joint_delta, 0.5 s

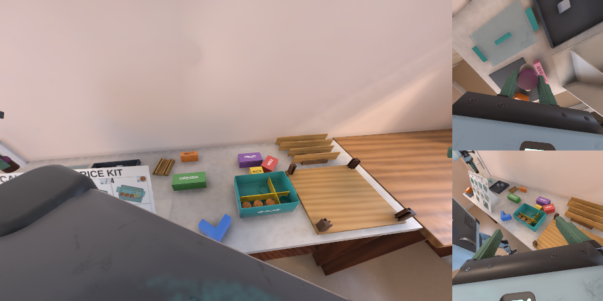R joints 47 72 -11 111 -53 76 -40, 391 -295 1245, 23 83 -50, 97 -26 1, 110. L joints 116 101 -93 51 -103 100 -65, 139 839 1080, 0 0 -100, -24 -97 0, 39. Torso joints 515. Base. Camera 93 30 1445, 68 26 -68, 36 -93 0

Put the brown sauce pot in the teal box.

R499500500500500500499500 L462457497655563500631497 B500500500
